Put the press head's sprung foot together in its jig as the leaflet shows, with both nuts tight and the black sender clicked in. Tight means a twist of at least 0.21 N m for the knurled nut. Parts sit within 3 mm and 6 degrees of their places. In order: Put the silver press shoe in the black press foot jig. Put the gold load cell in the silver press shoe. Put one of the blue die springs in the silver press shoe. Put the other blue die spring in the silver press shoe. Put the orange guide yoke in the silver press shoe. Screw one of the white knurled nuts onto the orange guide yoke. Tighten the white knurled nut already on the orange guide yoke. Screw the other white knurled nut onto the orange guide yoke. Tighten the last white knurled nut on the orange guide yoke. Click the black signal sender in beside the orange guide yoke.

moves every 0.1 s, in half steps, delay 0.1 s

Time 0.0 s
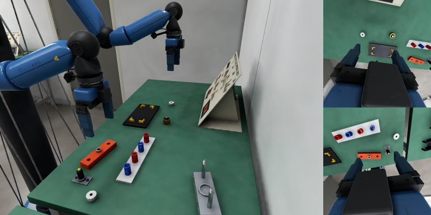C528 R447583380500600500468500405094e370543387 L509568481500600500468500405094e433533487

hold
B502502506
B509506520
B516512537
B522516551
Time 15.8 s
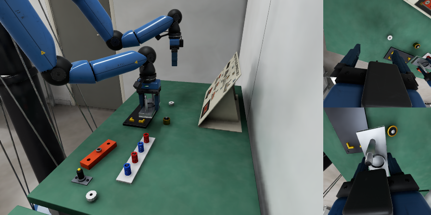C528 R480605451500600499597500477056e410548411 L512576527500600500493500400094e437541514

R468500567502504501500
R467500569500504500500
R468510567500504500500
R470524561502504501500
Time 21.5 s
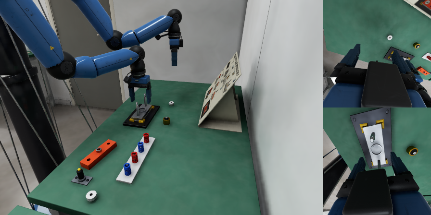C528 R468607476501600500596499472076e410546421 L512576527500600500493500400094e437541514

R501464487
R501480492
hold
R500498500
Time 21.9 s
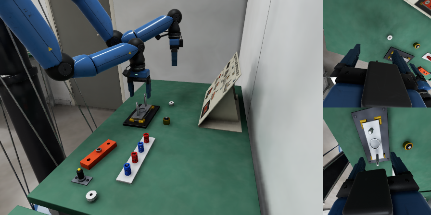C528 R468601473500600500596500472076e409546419 L512576527500600500493500400094e437541514

hold
hold
hold
R501500483500500500464 L494506484500508500460
R502500464 L489514465500516500460
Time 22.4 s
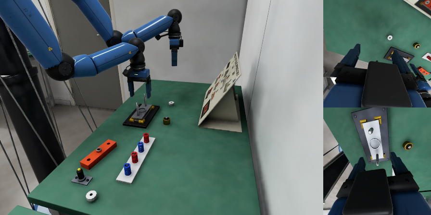C528 R468601473500600500596500472076e409546419 L512576527500600500493500400094e437541514

R503500445 L485520442500524500460
R503500430 L486524425500530500500
R501502425 L486528420500532500473
R501504425 L484528420500534500500
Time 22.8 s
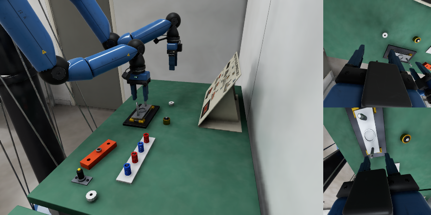C528 R469601464500600500596500472045e406548413 L510579518500600500479500402072e433543509

R506502424 L486528420500534500500
R507500425 L487530421500534500500
R507500427 L487532423498534499500
R505500426 L482534423498534499500
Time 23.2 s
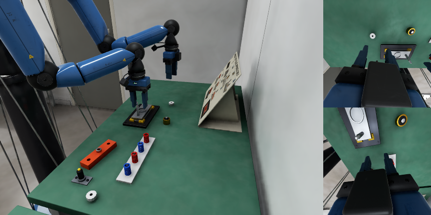C528 R470601445500600500596500472040e400550406 L506587497500600501451501413052e429545503

R504500424 L483532421500534500500
R504498422500500500500 L482530419500534500500
R507496425 L483528421498532499500
R509498426 L483530426498532499500
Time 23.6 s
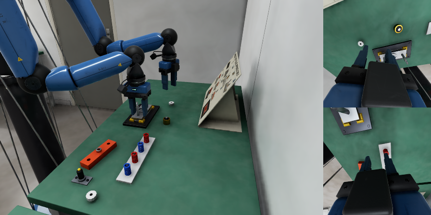C528 R471601428500600501596500472040e396551402 L503594480500600501430501429052e426546498

R507510427 L485536431500532500500
R504522432 L487544438499528502500
R502536449 L492550451497522501500
R501544466 L495552465498516499500
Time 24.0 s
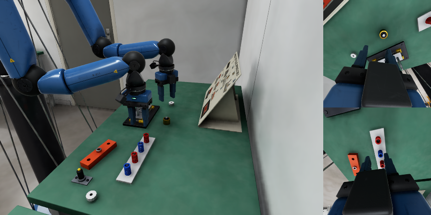C528 R473603412500600501596500472040e394551399 L499603464500600501415500447052e426545493

R500542478 L494544478500510500500
R498532488 L495534485500506500500
R498516495 L499518493
hold
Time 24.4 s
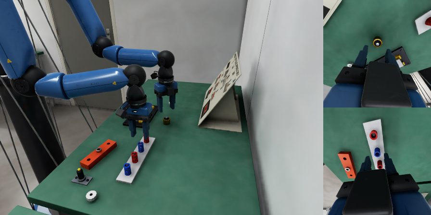C528 R473612406500600500596500472040e393551399 L498613458499600501411500455052e427544491

R498500499
hold
hold
hold
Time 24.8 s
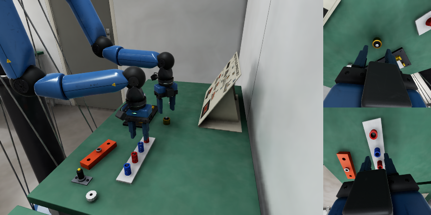C528 R473613406500600500596500472040e393551399 L498613458500600500410500455052e427544491

L502498501
R501498503
hold
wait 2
L500510500
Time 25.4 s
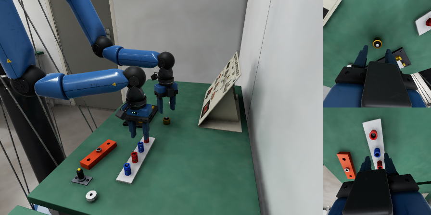C528 R473613406500600500596500472040e393551399 L499613458500600500411500455052e427544491

L501520498
L502530496498502499500
L502538494
L501544498
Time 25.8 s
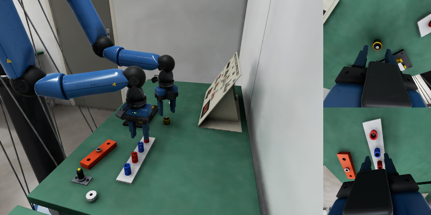C528 R473613406500600500596500472040e393551399 L499616458500600500410500456052e428544491

L498542499
L497530501
L500520500
L500510500
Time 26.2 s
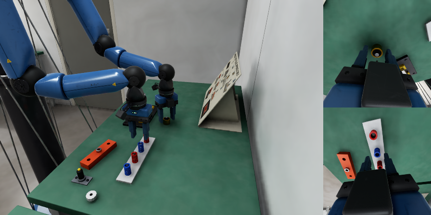C528 R473613406500600500596500472040e393551399 L499626457500600500410500456052e430543490

hold
hold
L500500500501500498460
R500500500 L500500500501500498460
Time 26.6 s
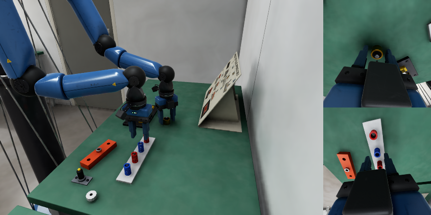C528 R473613406500600500596500472040e393551399 L499627457500600500410500456052e430543489

L500498500500500500460
hold
L500500500500500500460
hold
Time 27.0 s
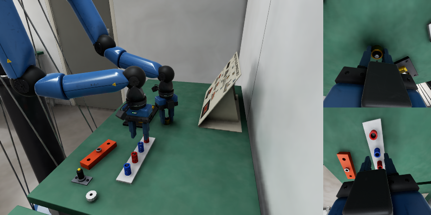C528 R473613406500600500596500472040e393551399 L499627457500600500410500456034e430543489

hold
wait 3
L497484501
L497466501
L499444502
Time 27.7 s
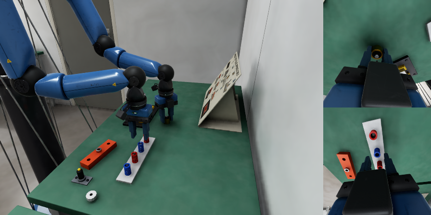C528 R473613406500600500596500472040e393551399 L499625458501600500410500456033e429543490

L499430502
L495426502
L491428505501498503500
L476440516
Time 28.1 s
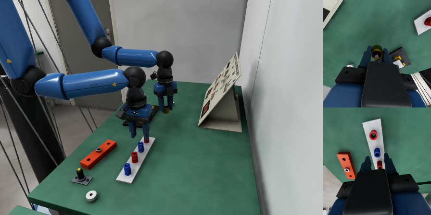C528 R473613406500600500596500472040e393551399 L498610458501600500410501456033e426545491

L460456529
L443474537
L436486540
L433494541
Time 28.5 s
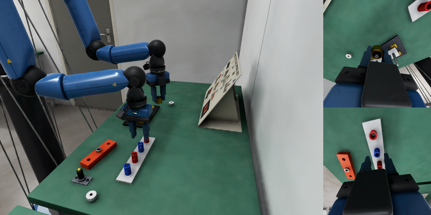C528 R473613406500600500596500472040e393551399 L488602465500600500410500455033e417548496

L436498540
L437500541
L442504541
L454524533
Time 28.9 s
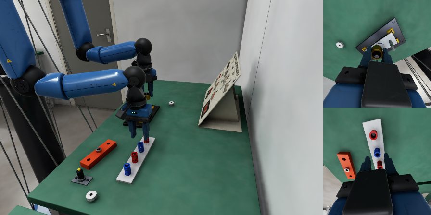C528 R473613406500600500596500472040e393551399 L474601474500600500411500455033e402551503

L467546523
L481554514
L493552506
L500542500
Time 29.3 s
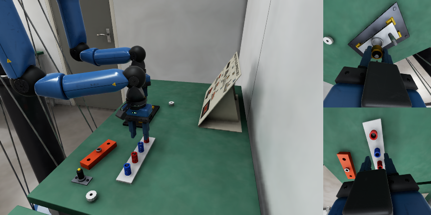C528 R473613406500600500596500472040e393551399 L467611478500600500411500455033e393552506

L502532501
L502516501
hold
hold
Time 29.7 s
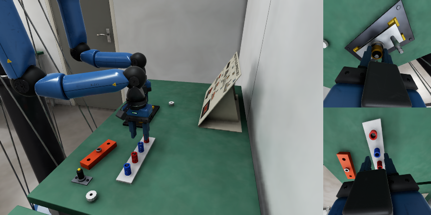C528 R473613406500600500596500472040e393551399 L468617478500600500411500455033e393552506

L499500497
L500502494
L501502492
L500502494
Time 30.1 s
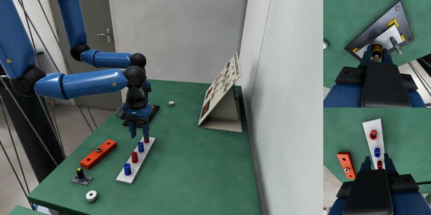C528 R473613406500600500596500472040e393551399 L468618478500600500411500455033e394552506

hold
hold
L500498500
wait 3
L500500500
L500502500
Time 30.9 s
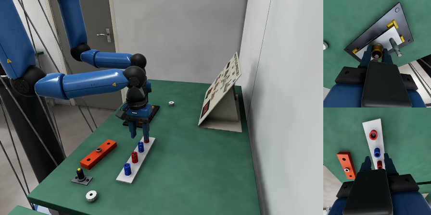C528 R473613406500600500596500472040e393551399 L468618477500600500411500455033e394552506

L500504500
L500506500
L500506500
L502504501
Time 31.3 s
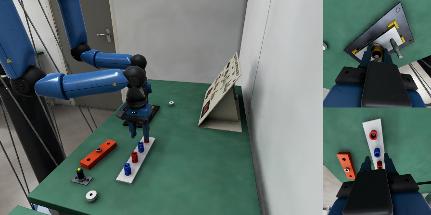C528 R473613406500600500596500472040e393551399 L468619477500600500411500455033e394552506

L502506501
hold
hold
L500504500500500500517
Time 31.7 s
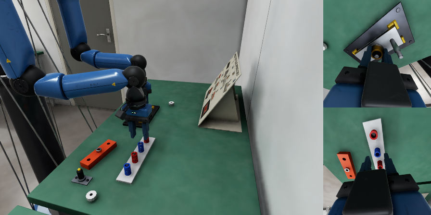C528 R473612406500600500596500472040e393551399 L468619477500600500411500455033e395552506

hold
L500502500
L500500500
L501496498
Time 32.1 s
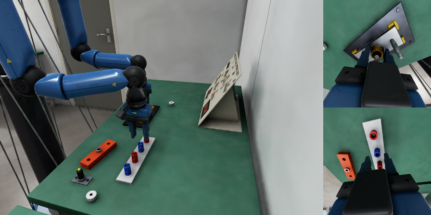C528 R473613406500600500596500472040e393551399 L468620477500600500411500455049e394552506

L500494500
L500486500
L498472499
L496454500
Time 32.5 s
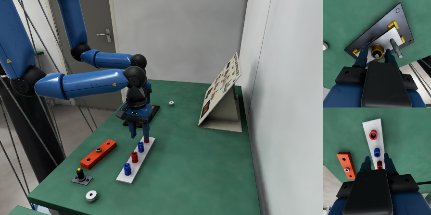C528 R473613406500600500596500472040e393551399 L468618477500600500411500455050e394552506

L497442503
L501440507
L505444509
L507456509
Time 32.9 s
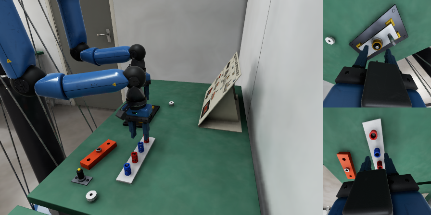C528 R473613406500600500596500472040e393551399 L468606478500600500411500455050e393552506

L505472509
L503486503
hold
hold
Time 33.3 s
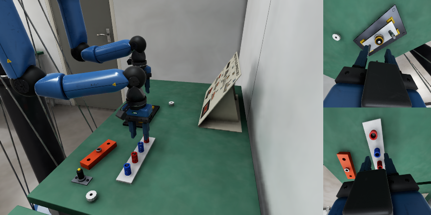C528 R473613406500600500596500472040e393551399 L469599479500600500411500455050e395552506

hold
L504500506500492500500
L511498511500484500500
L516500513500476500500
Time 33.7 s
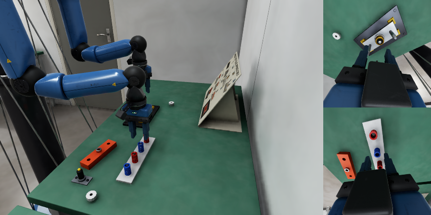C528 R473613406500600500596500472040e393551399 L470599480500600500412500452050e395552506

L520502515500468500500
L521500517500466500500
L523500518500466500500
L524500516500466500500
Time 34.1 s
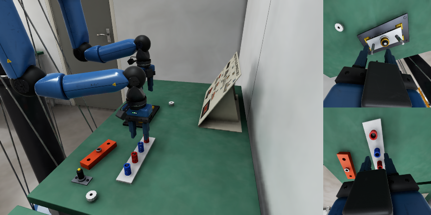C528 R473613406500600500596500472040e393551399 L474599483500600500426500432050e398552505

L522498516500466500500
L521498517500466500500
L520500519500466500500
L521500517501466498500
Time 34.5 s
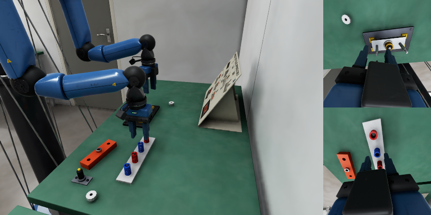C528 R473613406500600500596500472040e393551399 L479599487499600499447499415050e402551504

L522498516501466498500
L521500517500466500500
L522502520502466501500
L522500520502466501500
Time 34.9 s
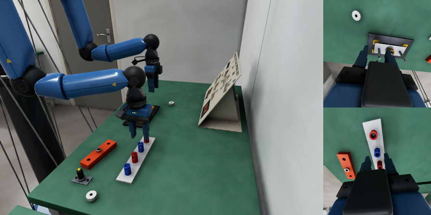C528 R473613406500600500596500472040e393551399 L484600491500600500471500404050e405551504

L521500517500466500500
L522502516500466500500
L522502516500466500500
L520502515500466500500
